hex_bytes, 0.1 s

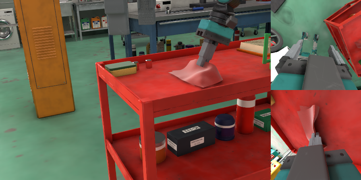R 192 232 869, -39 91 -13, 87 41 27, 2. L -5 48 452, 0 100 0, 40 0 91, 94. Camera 1094, -2 33 94, 100 7 0

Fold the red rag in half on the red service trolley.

81C8478288C07E17F2FF88017FF8008008007FF000
